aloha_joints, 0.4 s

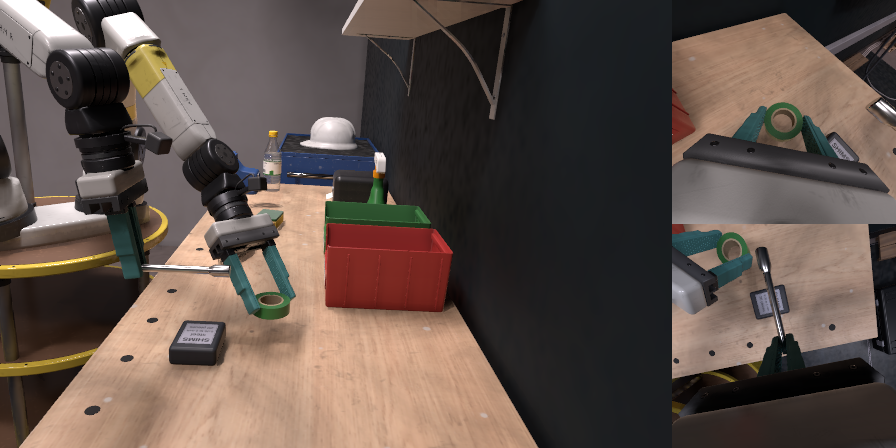R joints 1 33 11 85 -10 56 -33, 685 -96 146, 12 12 -98, 71 -70 0, 10. L joints -37 44 -40 106 -55 -14 68, 772 85 73, 71 -4 -71, -6 -100 0, 60. Camera 1336 -398 431, -64 71 -29, 73 68 7
[-0.639, 0.773, -0.702, 1.847, -0.965, -0.237, 1.190, 0.55, 0.022, 0.578, 0.184, 1.475, -0.182, 0.983, -0.580, 0.09]

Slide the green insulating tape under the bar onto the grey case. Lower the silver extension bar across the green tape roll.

[-0.577, 0.720, -0.613, 1.888, -1.137, -0.392, 1.084, 0.46, 0.023, 0.576, 0.184, 1.477, -0.181, 0.980, -0.581, 0.00]
